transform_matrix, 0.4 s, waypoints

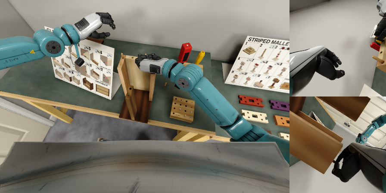R 500 0 1089, 95 20 -23, -20 98 1, 0, tips 18 36 106, 19 54 108, 6 44 65. L 575 144 1149, 64 -42 -65, -33 62 -71, 21, tips 15 -29 124, 21 -65 126, 4 -65 126. Base. Head 0 62. Camera 95 0 1477, 47 0 -88, 0 -100 0
right matrix: -0.229 -0.203 0.952 0.500 -0.036 0.979 0.200 0.000 -0.973 0.011 -0.231 1.089; gripper: 0.000; thumb: 0.018 0.036 0.106; index: 0.019 0.054 0.108; middle: 0.006 0.044 0.065
left matrix: -0.699 -0.329 0.636 0.575 -0.668 0.617 -0.415 0.144 -0.256 -0.715 -0.651 1.149; gripper: 0.021; thumb: 0.015 -0.029 0.124; index: 0.021 -0.065 0.126; middle: 0.004 -0.065 0.126
base: 0.000 0.000 0.000
head: 0.000 1.084

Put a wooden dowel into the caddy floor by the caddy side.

right matrix: -0.225 -0.204 0.953 0.500 -0.036 0.979 0.201 0.000 -0.974 0.011 -0.227 1.086; thumb: 0.018 0.040 0.104; index: 0.019 0.051 0.106; middle: 0.006 0.045 0.065
left matrix: -0.700 -0.325 0.636 0.575 -0.666 0.618 -0.417 0.144 -0.258 -0.715 -0.649 1.149
base: 0.000 0.000 0.001
